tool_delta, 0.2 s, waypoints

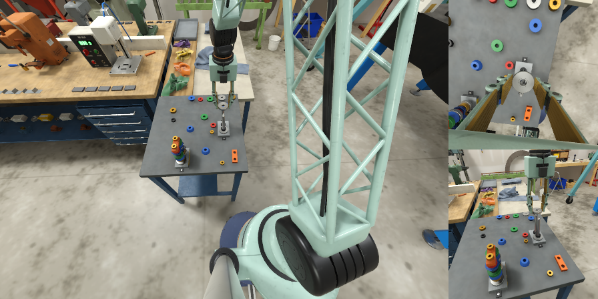R -6 586 651, 0 100 0, 100 0 5, 57. Camera 793, 0 86 51, 100 0 0

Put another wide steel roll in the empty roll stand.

R500499508500500500491
